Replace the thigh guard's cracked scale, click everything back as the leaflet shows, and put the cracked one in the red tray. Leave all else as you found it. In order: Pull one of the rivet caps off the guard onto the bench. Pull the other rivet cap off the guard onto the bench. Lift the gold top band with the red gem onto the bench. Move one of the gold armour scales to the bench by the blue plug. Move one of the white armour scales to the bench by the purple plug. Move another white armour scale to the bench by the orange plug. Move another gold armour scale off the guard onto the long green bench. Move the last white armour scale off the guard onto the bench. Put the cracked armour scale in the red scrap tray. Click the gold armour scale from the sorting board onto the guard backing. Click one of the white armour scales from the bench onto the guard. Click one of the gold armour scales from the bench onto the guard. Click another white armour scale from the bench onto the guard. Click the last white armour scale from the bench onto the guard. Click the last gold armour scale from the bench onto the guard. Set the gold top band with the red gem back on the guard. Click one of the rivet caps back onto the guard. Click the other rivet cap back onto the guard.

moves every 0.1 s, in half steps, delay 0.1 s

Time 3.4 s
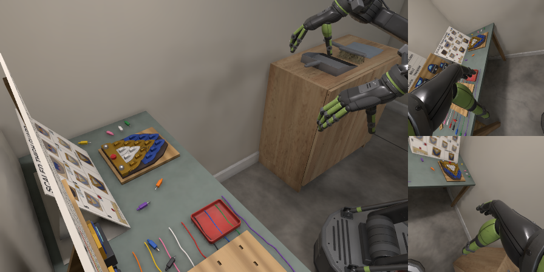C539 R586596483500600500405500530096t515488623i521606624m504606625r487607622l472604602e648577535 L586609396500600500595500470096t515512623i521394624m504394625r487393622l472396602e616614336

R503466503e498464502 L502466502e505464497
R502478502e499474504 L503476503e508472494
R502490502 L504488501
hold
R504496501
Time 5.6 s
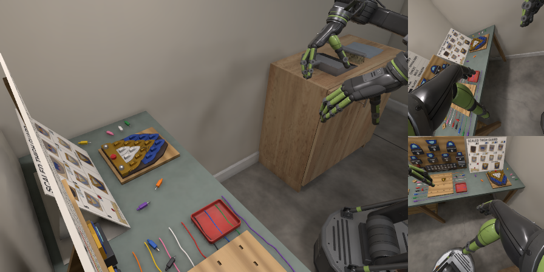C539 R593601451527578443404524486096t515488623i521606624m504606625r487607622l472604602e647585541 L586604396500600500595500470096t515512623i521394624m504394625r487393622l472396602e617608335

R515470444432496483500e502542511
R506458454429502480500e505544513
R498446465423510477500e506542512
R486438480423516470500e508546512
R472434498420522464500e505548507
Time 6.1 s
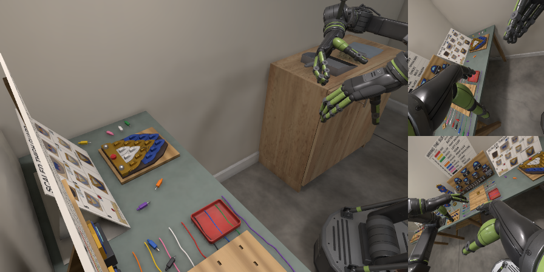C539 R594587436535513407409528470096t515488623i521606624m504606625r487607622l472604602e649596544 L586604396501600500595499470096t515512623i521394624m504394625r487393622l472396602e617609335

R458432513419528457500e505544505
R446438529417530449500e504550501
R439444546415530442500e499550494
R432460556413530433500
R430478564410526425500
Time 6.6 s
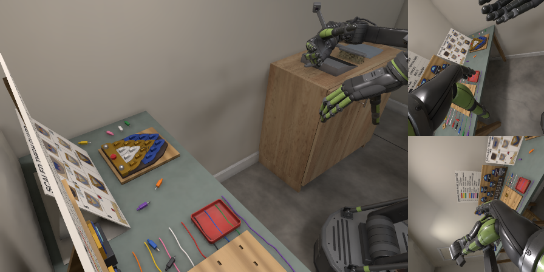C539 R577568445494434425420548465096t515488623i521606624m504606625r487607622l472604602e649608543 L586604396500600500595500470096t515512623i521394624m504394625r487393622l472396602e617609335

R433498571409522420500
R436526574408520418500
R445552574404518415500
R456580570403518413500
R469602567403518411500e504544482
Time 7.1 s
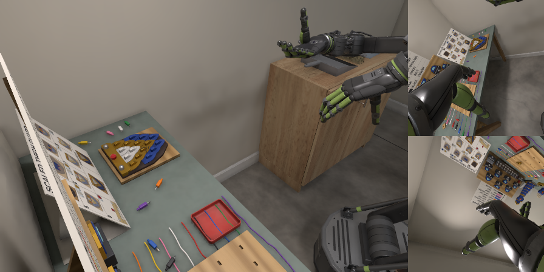C539 R558576466431428492451554432096t515488623i521606624m504606625r487607622l472604602e649621539 L586604396500600500595500470096t515512623i521394624m504394625r487393622l472396602e617609335

R482618562404520415500e507536487
R498622555409522420500e510534492
R512616548416524428500e513532497
R521606542422526435500e515528499
R527596537431526441500e516524502
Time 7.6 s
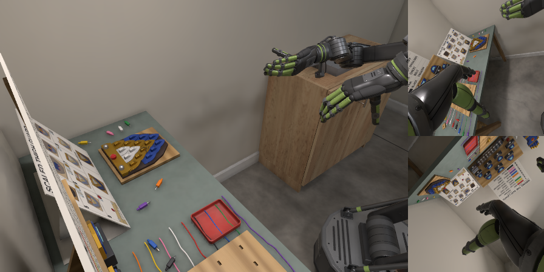C539 R555611482409511539462514408096t515488623i521606624m504606625r487607622l472604602e653630538 L586604396500600500595500470096t515512623i521394624m504394625r487393622l472396602e617608335

R530586531438526447500e515520505
R533574528443528454500e515518505
R531560525450526460500e515516505
R530550521456524466500e515512507
R529544519462524469500e513510507
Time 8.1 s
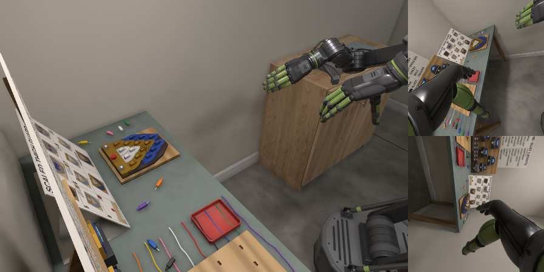C539 R564635490437569536441487420096t515488623i521606624m504606625r487607622l472604602e657635540 L586604396500600500595500470096t515512623i521394624m504394625r487393622l472396602e617609335

R528536514469520473500e511508505
R524526512474518478500e509506504
R521522509479514483500e507504504
R515516507485510486500e505504503
R511508507490508492500e504502501
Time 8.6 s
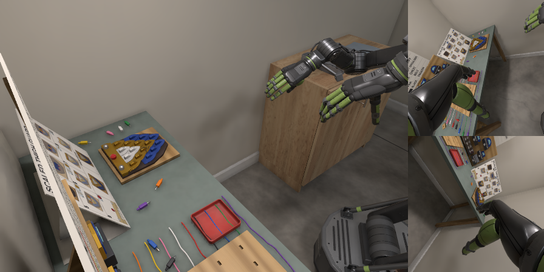C539 R571645492460588524425483435096t515488623i521606624m504606625r487607622l472604602e660637541 L586604396500600500595500470096t515512623i521394624m504394625r487393622l472396602e617609335

hold
R504498501498502500500
hold
hold
hold
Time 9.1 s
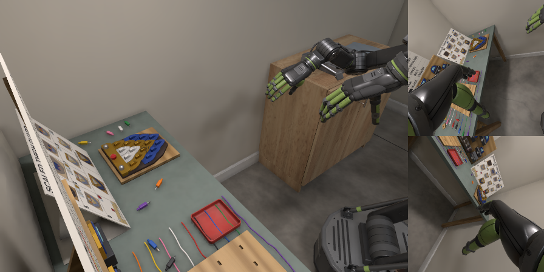C539 R572646493463590522423483439096t515488623i521606624m504606625r487607622l472604602e660637541 L586604396500600500595500470096t515512623i521394624m504394625r487393622l472396602e617608335

hold
hold
R503496503
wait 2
R504498501
Re499516485
Re498540463
Re496552446
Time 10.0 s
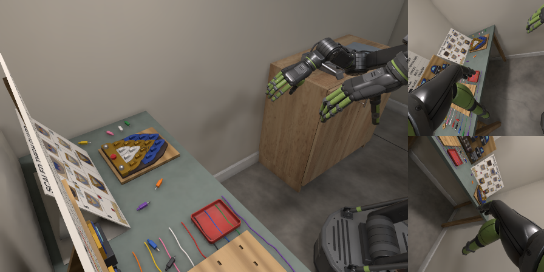C539 R572646493463590522423483438096t515488623i521606624m504606625r487607622l472604602e661641537 L586604396500600500595500470096t515512623i521394624m504394625r487393622l472396602e617608335

Re496552438
Re495546433
Re495540431
Re494536427
Re492530424
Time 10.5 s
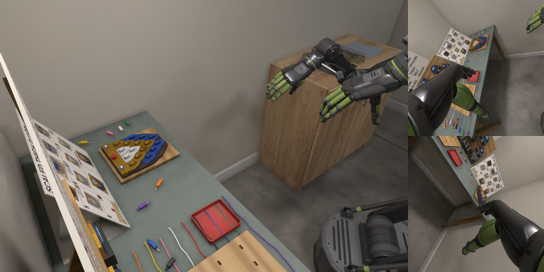C539 R572646493463590521423483438096t515488623i521606624m504606625r487607622l472604602e660654519 L586604396500600500595500470096t515512623i521394624m504394625r487393622l472396602e617608335

Re494518443
hold
hold
hold
R506500499498500498500 L497504514500506500500e500498500
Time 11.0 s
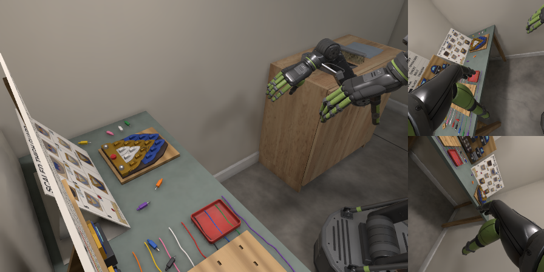C539 R572646493463590522423483438096t515488623i521606624m504606625r487607622l472604602e659656512 L586604396500600500595500470096t515512623i521394624m504394625r487393622l472396602e617608335

R513504499497498495500e501496513 L492510527500512500500e501492496
R517508496496498491500e504496519 L485518542500520500500e500490498
R522510495494498488500e504496517 L480526553500526502500e498492502
R522512495492498488500e505498515 L476534560500528502500e492500510
R522514495492500490500e507500516 L475536566502530500500e482512525
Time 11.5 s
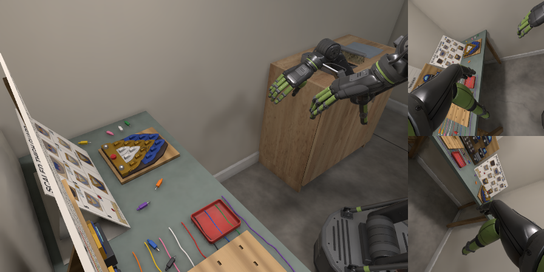C539 R576648492470594518423487438096t515488623i521606624m504606625r487607622l472604602e660656516 L581610406500600499589499454096t515512623i521394624m504394625r487393622l472396602e616607336

R524514495494500488500e507500514 L474536568502532500500
R524514495494498488500e507498514 L474536568500532502500
R522512493492498488500e507498514 L477536567500530502500
R524516495492498488500e507500516 L479536565502530500500
R522514495494498488500e506498520 L477534565502530500500
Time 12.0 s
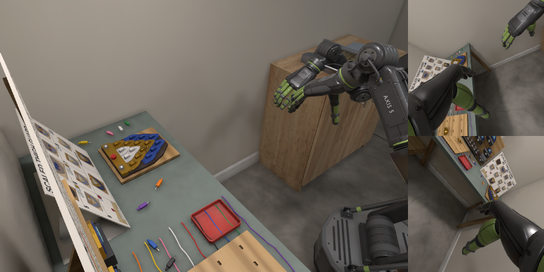C539 R582654489481598511422492438096t515488623i521606624m504606625r487607622l472604602e662656520 L573621425501600499570499428096t515512623i521394624m504394625r487393622l472396602e609613347

R522512493494498488500e505498513 L477532567500532502500e477530556
R522510495494498488500 L475532564500530502500
R524514493492498488500 L475534564502530500500
R524514493492500490500 L475534566502530500500
R524512493494500490500 L477534567502530502500
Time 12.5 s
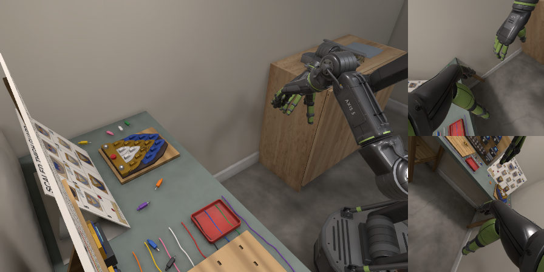C539 R588658487491599505422496437096t515488623i521606624m504606625r487607622l472604602e665657522 L566631443501600500546499411096t515512623i521394624m504394625r487393622l472396602e604619362

R522512495494498488500 L478532563500530502500
R520512494494498488500 L479528555500526500500
R517510496494500490500 L485520542502520500500
R513506497 L492512527502512502500
R507502497498500498500 L497504512500506502500
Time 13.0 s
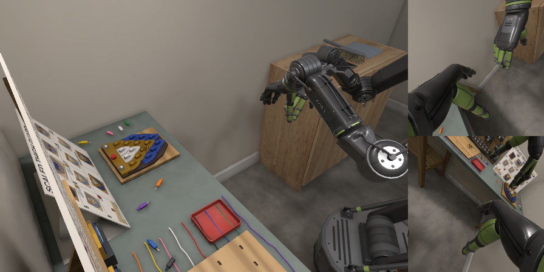C539 R593661486500600500423500437096t515488623i521606624m504606625r487607622l472604602e666658521 L560638456501600500526500404096t515512623i521394624m504394625r487393622l472396602e601620375

R504500499
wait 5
L504496501
hold
hold
hold
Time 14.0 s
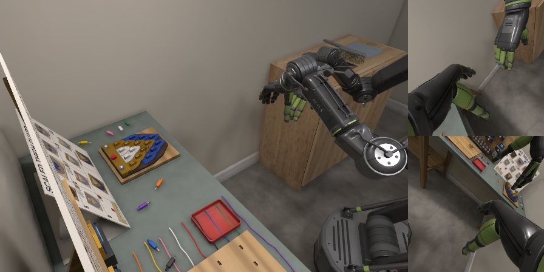C539 R594661485500600500423500436096t515488623i521606624m504606625r487607622l472604602e666658521 L560638457500600499525499403096t515512623i521394624m504394625r487393622l472396602e601620376

B501500500
B505499502
B510498504
B516497505
B522496506
B527494508
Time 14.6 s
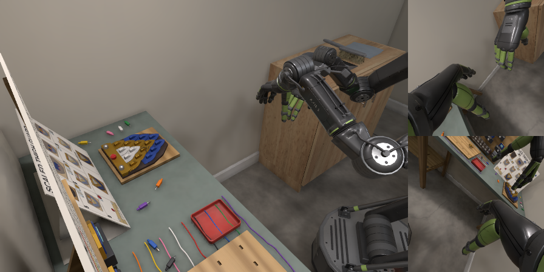C539 R587661487500600500424500435096t515488623i521606624m504606625r487607622l472604602e659658524 L554638458500600499526499404096t515512623i521394624m504394625r487393622l472396602e596620378

B531493510
B535493512
B540493513
B544492514
B548491515
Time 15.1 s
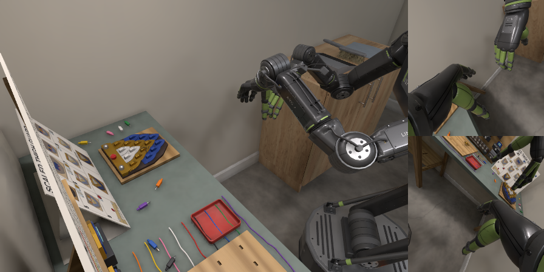C539 R567661491500600500427500432096t515488623i521606624m504606625r487607622l472604602e637658531 L535638460500600499531500405096t515512623i521394624m504394625r487393622l472396602e580620382

L500498500 B551490517
B554490517
B556489518
B557489518
B558489519
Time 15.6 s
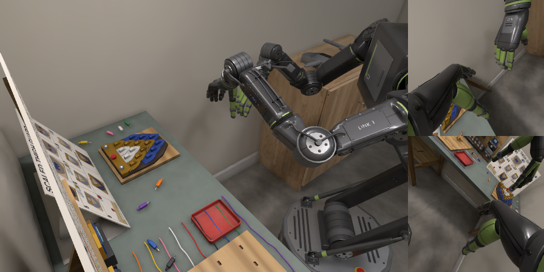C539 R539661496500600500431500428096t515488623i521606624m504606625r487607622l472604602e604658541 L510638463500600499536499407096t515512623i521394624m504394625r487393622l472396602e557620388

B559489519
B560489520
B560489519
B558489519
B557489518
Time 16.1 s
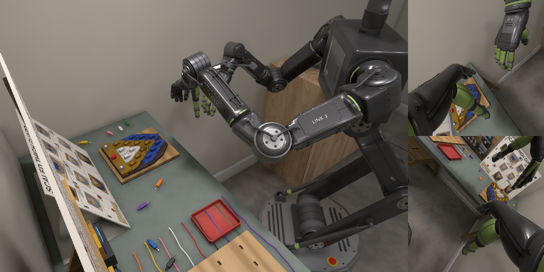C539 R506661498500600500436500423096t515488623i521606624m504606625r487607622l472604602e567658548 L478638464500600499543499410096t515512623i521394624m504394625r487393622l472396602e532620393

R504496499 B556489518
B553490517
B550491516
B547491515
B543491514
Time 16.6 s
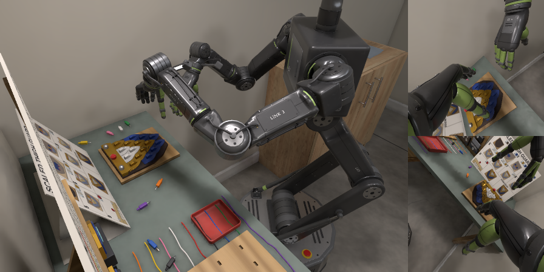C539 R476661499500600500442500419096t515488623i521606624m504606625r487607622l472604602e534658552 L451638463500600499549499413096t515512623i521394624m504394625r487393622l472396602e509620395

B539492513
B536493511
B531494510
B526495508
B520496507
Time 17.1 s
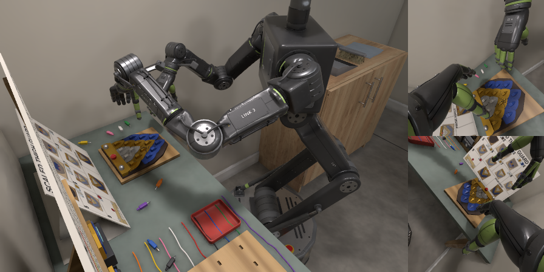C539 R454661498501600500446500416096t515488623i521606624m504606625r487607622l472604602e513658554 L431638461500600499553499415096t515512623i521394624m504394625r487393622l472396602e494620396

B515497505
B510498503
hold
hold
hold
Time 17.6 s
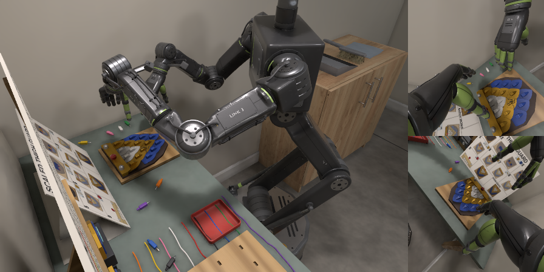C539 R449661498501600500446500416096t515488623i521606624m504606625r487607622l472604602e508658554 L426638460500600499554499416096t515512623i521394624m504394625r487393622l472396602e491620396

hold
hold
hold
Li499500500m500504500
Li498500500m500524497r500516501l500505502
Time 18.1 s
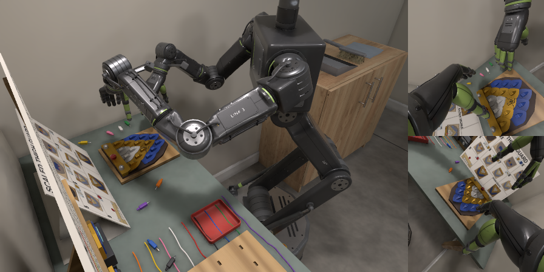C539 R449661498500600500446500416096t515488623i521606624m504606625r487607622l472604602e508658554 L427638460500600499554499416096t515512623i521394624m504394625r487393622l472396602e491620396

Li496500500m501551480r500543492l502529507
Li495500500m502556456r502563465l506558492
Lm502536456r503549448l507559464
Lm501513472r503524456l505535455
Lm501503491r501504479l501509468
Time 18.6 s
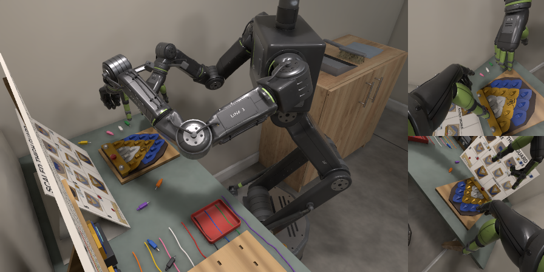C539 R450661498500600500446500416096t515488623i521606624m504606625r487607622l472604602e508658554 L427638460500600499554499416072t515512623i516396624m506455582r490459581l479460584e491620396

Lm500501495l500499486
Lr500499496l501500494
Rt511507502i500505498m500502500
Rt543532499i502515493m500510498r499506498l499501499 Lr500500498l500500498
Rt559563483i504530481m500524494r498514495l496506496 Lr500500499
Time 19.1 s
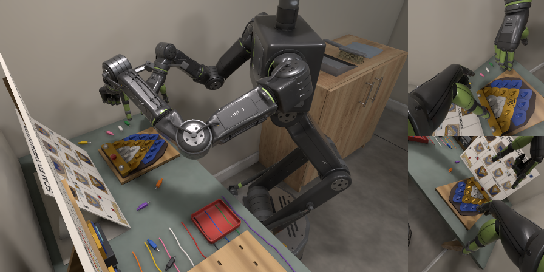C539 R450661498500600500446500416096t521491624i521608623m504607625r487607622l472604602e508658554 L427638460500600499554499416071t515512623i515396624m506456575r490459567l479461560e491620396

Rt546586463i505529479m500539483r496528485l492513489
Rt503588452i504525478m500535480r496530480l490515487
Rt485558465m501518487l492513487
Rt483526484i501504496m501508492r499507494
Rt489506499i501498502m500499501r500499501l498505495
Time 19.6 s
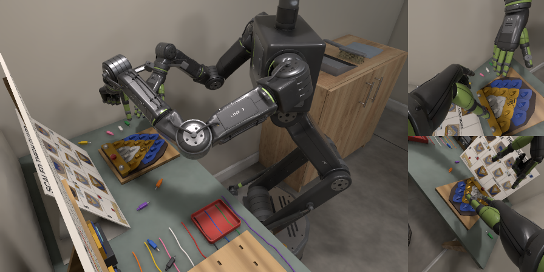C539 R450661498500600500446500416033t565598577i527644597m504649606r483641601l462617592e508658554 L427638460500600499554499416071t515512623i515396624m506456575r490460566l479461560e491620396

Rt493496507i501488512m500462520r501479515l499500500
Rt489489514i502479517m500407509r504433517l504466515
Rt482482516i502474518m501395465r506402483l513426502
Rt480483511i502483511m501429443r506421447l516422468
Rt483490505i500489506m501477450r503462441l508451452
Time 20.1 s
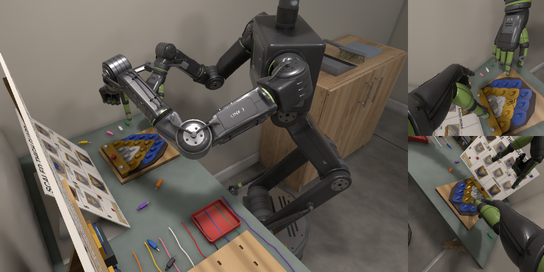C539 R450661498500600500446500416000t546587592i529619617m505547599r488555608l473566602e508658554 L427638460500600499554499416071t515512623i515396624m506456575r490460566l479461560e491620396

Rt491497498i500493503m500499480l505488463
Rt497497501m500501492l503501486
Rt500497502r500500497l502501495
R501500496t500497502l501501498 L494510501
R500504492t500498500r500500499e497496505 L482526500500498500500
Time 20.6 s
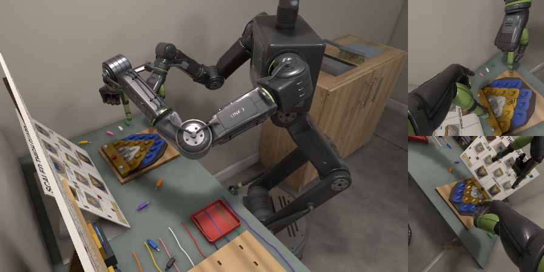C539 R450661497500600500446500416000t533579595i529610621m505540564r490537559l478537555e508658554 L426639460500600499554499416071t515512623i515396624m506456575r490460566l479461560e491620396

R499506485500502500500e494494507 L465546500500496500500
R498508481500504500500e493494503 L451562499500496500500t500497501i500503501
R496514474500504500500e495498493 L445572498500496500500t500488501i500512501
R494516470500504502500e495496493 L444574496500494502500t500489501
R494516470500504502500e495498493 L446570496500494502500t500488500i500511497
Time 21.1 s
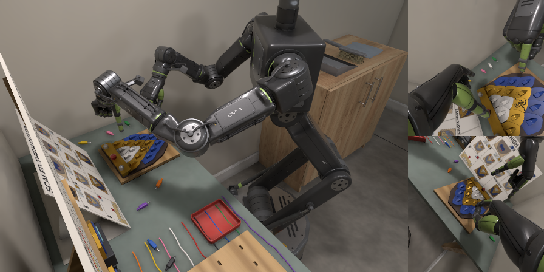C539 R448665492501600500444501417000t533578594i529610621m505540564r490537559l478538555e506657554 L414654460501600500557499418060t515505625i515404626m506456575r490460566l479461560e488624404

R496514472500504500500e493496494 L449566497500496502500t500491496i500510489
R497514477e495498495 L462556498500496502500t500489490i501512482
R500514482e499500494 L476546499t501488483i501510485
R501518488498502502500e502502498 L488540499t501491486i501510492
R502520492e503502507 L494536499t501489491i501510498
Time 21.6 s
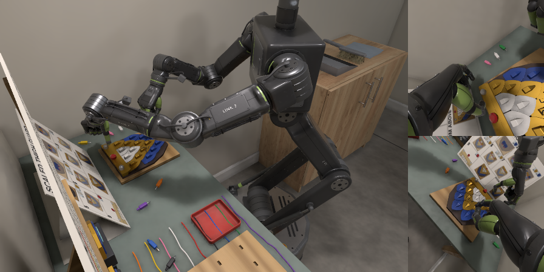C539 R447669486501600500442501418000t533578594i529610621m505540564r490537559l478538555e506657553 L403671458501600499559499420033t516487612i516423608m506456575r490460566l479461560e486625414

R501518496500500500500e501500506 L498522500t500489497i500505500
R500512498 L502506500t500493499i500501500
R502506500 L502498500t500496498i501507498m500500498r500500498l500500499
Lt500500499i500502500m500500499r500500499l501500500
hold
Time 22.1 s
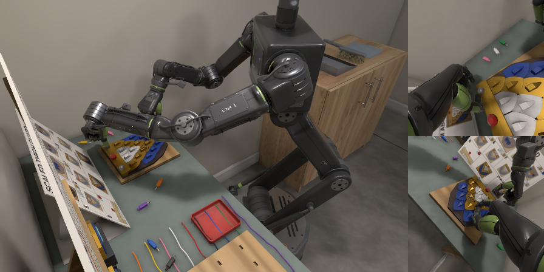C539 R447673485501600500442500419000t533578594i529610621m505540564r490537559l478538555e506657554 L402676458500600499559499420017t517476606i517432607m506456574r490460566l478461559e486626416

Lt500498500i500502500
Lt501491498i502509496m500500498r500500498l500500498
Lt500499500i500501500m500500501r500500501l499500500
L504496501t500501501i499496501
R502510498 Ll500500501
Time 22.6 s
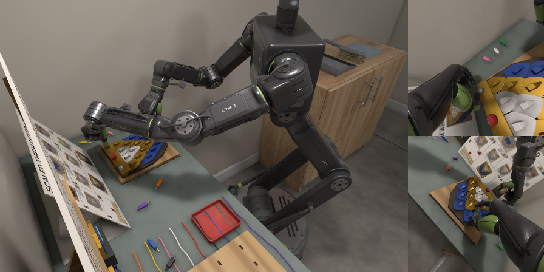C539 R447673485501600500442500419000t533578594i529610621m505540564r490537559l478538555e506657554 L402675458500600499559499420010t517472605i518436606m506457573r490460565l479461559e486626415

R504524499
R504526499500502502500
R504518501
R504512501
R502510500
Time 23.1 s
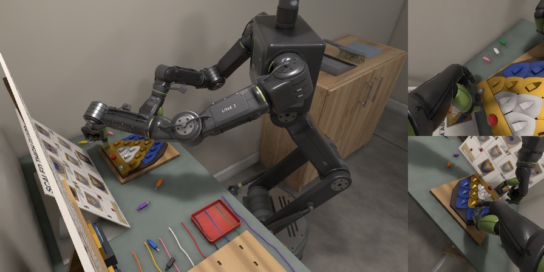C539 R447679484500600500441500419000t533578594i529610621m505540564r490537559l478538555e509659554 L402675458500600499559499420016t517475606i517431607m506456574r490460566l479461559e486626415

R500510500
R502512502
hold
Ri499500500
hold
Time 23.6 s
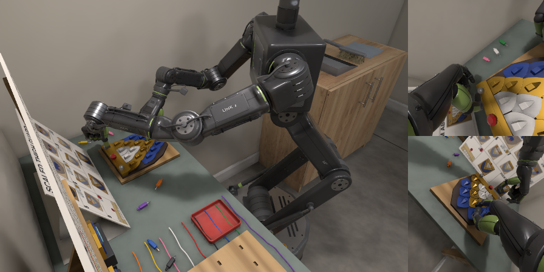C539 R447680484499600498441498419000t533578594i529611621m505540564r490537559l478538555e510660555 L403675458500600499559499420016t517475606i517431607m506456574r490460566l479461559e486626416

R502508500i499499500
hold
R502510500i499499501 L502506500502500500500
R502512500i498498501 L502516498
R502512500505500497500 L502524498
L500522498
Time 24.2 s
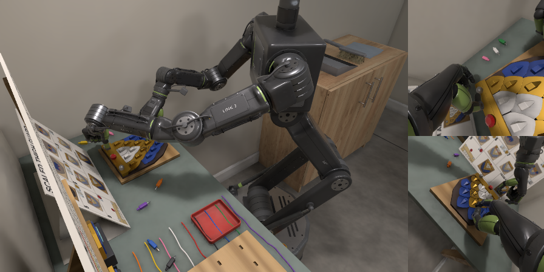C539 R447680484498600498442497419000t533578594i529610621m505540564r490537559l478538555e510660555 L403678458500600500559500420016t517475606i517431607m506456574r490460566l479461559e486627416

L500518500
Ri499498501 L500514498500500502500
L502510498
L502504498
L502504498
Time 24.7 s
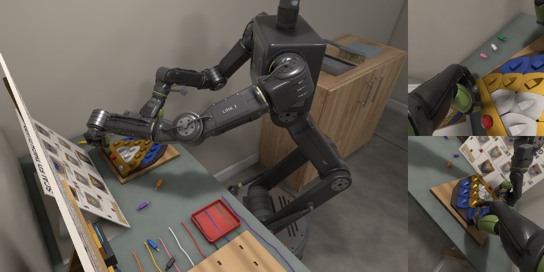C539 R447680484498600497442497419000t533578594i529610621m505540564r490537559l478538555e510660555 L402682458499600500559501420016t517475606i517431607m506456574r490460566l479461559e486628417

hold
Ri499498502 L502502498
Lt501497500i500503501
Lt501495500i501504501
R503514503
Ri498496501 L502502498i500505500
R502512500 Lt500503500i500505500
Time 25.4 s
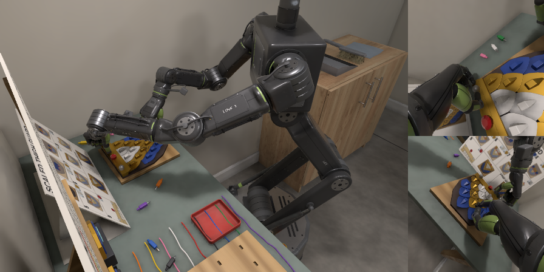C539 R447680484498600497442497419000t533578594i529611622m505540564r490537559l478538555e510660555 L402682458499600500559501420010t518471606i518435607m506456574r490460566l479461559e486628417

R502512500i499496501
Ri499499500 Li501504500
Ri499498500 Li501504501
hold
R503512503 Lt500498500i500501500
Ri499497502 Lt501491497i501506496m500500498r500500498l500500498
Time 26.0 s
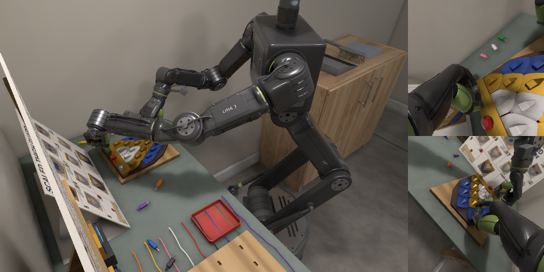C539 R447680484498600497442497419000t533578594i529611621m505540564r490537559l478538555e510660555 L402682459499600500559501420010t517474606i519441608m506456574r490460566l479461559e486628417

R503512503i499496502 Lt501485494i502512492m500500497r500500497l501500497
L502498498t501485493i502514491m500500497
L502492498t501485493i503516491m500500497r500500497l501499497
L502488498t501484493m500500497r500500497
R503514503 L504480501i501517490m500500497l500500498
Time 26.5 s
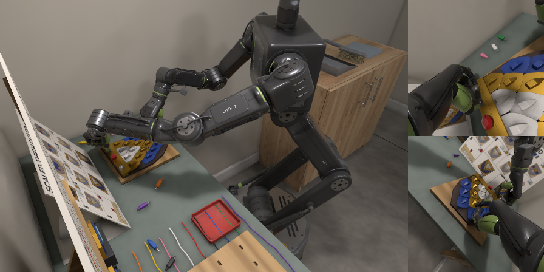C539 R447680484498600497442497419000t533578594i529610621m505540564r490537559l478538555e510660555 L402681458500600500559500420005t518469606i520441608m506456571r490460563l479461556e487628417

L502468498t502485491m500500497r500500497l500500498
R503512503i499496502 L507456497
L525458491i504518489m500500497r500500497l500499498
L554470479
R502514500i499495502 L579484469t500486492m500500497r499499498l500499498
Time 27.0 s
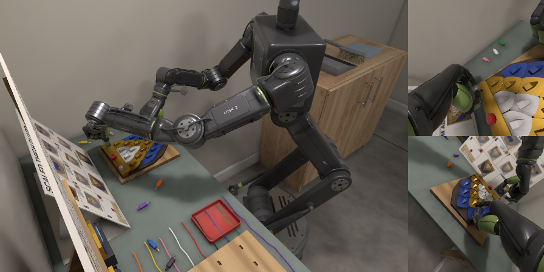C539 R447680484498600497442497419000t533578594i529611621m505540564r490537559l478538555e510660555 L406673457499600500559500420005t519468606i518441609m506456566r491460559l479460553e490630407

L592494463
L597498462
R503514503 L599500461t499486492i504518488m500499498r500499499l500499499
Ri499496502 L599498461e567506419
L599498461
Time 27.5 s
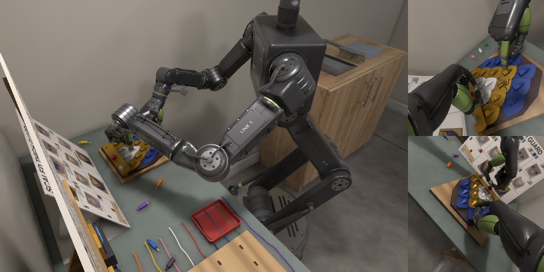C539 R447680484498600497442496419000t533578594i529610621m505540564r490537559l478538555e510660555 L432671447499600500560501420005t520468607i518441609m506456563r490459557l478459551e508636383

L599500461r500498499
Ri499497501 L599502461
L597506462
L590516465
L576528472
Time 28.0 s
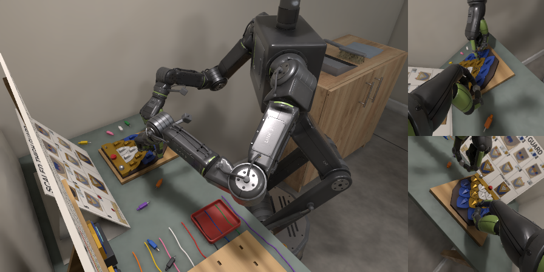C539 R447680484498600497442496419000t533578594i529610622m505540564r490537559l478538555e510660555 L461673435499600500559501420005t520468607i518441609m506455562r490457556l478458551e529633365

Ri499496501 L551538483
L526546492
L511550498
L504550501500500498500
L502544500t498486492
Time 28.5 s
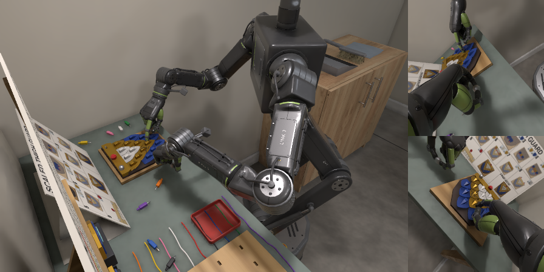C539 R447680484498600497442497419000t533578594i528610621m505540564r490537559l478538555e510660555 L468684432500600500559500420005t520468607i518441609m506455562r490457556l478458551e537634363

L502534500
L500520502
hold
hold
Ri500495502
